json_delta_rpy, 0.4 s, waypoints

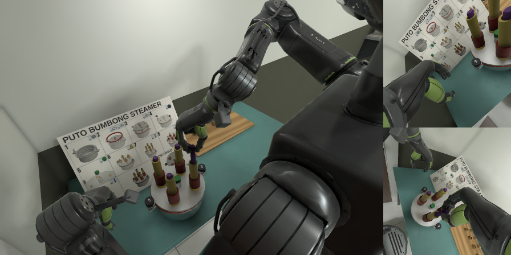R 314 115 1093, 0 -1 -100, 81 58 0, 7, tips 15 34 124, 24 56 125, 6 58 125, -10 42 60, -21 40 54. L 369 369 972, 0 0 -100, -93 36 0, 41, tips 15 -19 124, 23 -75 125, 6 -75 125, -10 -40 66, -22 -39 60. Base. Camera 11 356 1470, 61 -49 -62, -66 -75 -6

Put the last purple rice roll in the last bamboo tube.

{"right": {"position": {"x": 0.0, "y": -0.1, "z": -10.5}, "grip": 0.00, "thumb": {"thumb_x": 0.1, "thumb_y": 3.2, "thumb_z": -0.9}, "index": {"index_x": -0.5, "index_y": -2.0, "index_z": -0.7}, "middle": {"middle_x": 0.0, "middle_y": -1.4, "middle_z": -0.6}, "ring": {"ring_x": -0.1, "ring_y": 0.0, "ring_z": 0.0}, "little": {"little_x": 0.3, "little_y": -0.1, "little_z": 0.0}}, "left": {"position": {"x": 0.0, "y": 0.1, "z": 0.0}, "rotation": {"roll": 0.1, "pitch": 0.0, "yaw": 0.0}, "thumb": {"thumb_x": 0.1, "thumb_y": 0.2, "thumb_z": 0.1}, "index": {"index_x": 0.0, "index_y": 0.9, "index_z": -0.5}, "middle": {"middle_x": -0.5, "middle_y": 0.0, "middle_z": 0.1}, "ring": {"ring_x": 0.0, "ring_y": -0.5, "ring_z": -0.3}, "little": {"little_x": 0.1, "little_y": 0.5, "little_z": -0.3}}, "base": {"forward": 0.1, "left": -0.1, "turn_left": 0.0}}
